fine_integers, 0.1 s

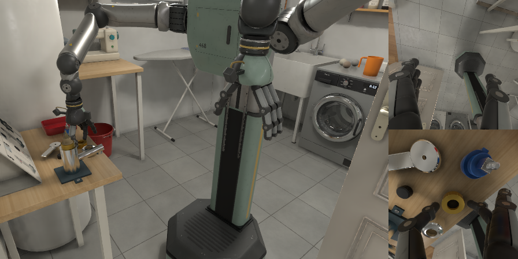R 513 -363 27, 0 1 -100, -80 -60 0, 54, tips 0 -37 145, 23 90 139, 0 35 147, -23 87 141. L 422 332 332, 0 0 -100, 0 -100 0, 126, tips 0 76 145, 23 -74 147, 0 -74 147, -23 -74 147. Base. Camera 913 622 573, -67 -60 -44, -68 73 5
51329,-36301,2657,-28084,13968,58,5435,0,-3662,14482,2303,9001,13937,0,3543,14659,-2303,8684,14053,42229,33160,33174,-31403,3,38,12610,0,7573,14487,2303,-7407,14654,0,-7407,14654,-2303,-7407,14654,0,0,0

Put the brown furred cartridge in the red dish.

51594,-35974,5945,-28119,13911,-8,5931,0,-3901,14458,2303,9867,13256,0,3774,14657,-2303,9917,13156,42222,33163,33183,-31410,2,41,12610,0,7575,14485,2303,-7409,14653,0,-7409,14653,-2303,-7409,14653,-6,4,2
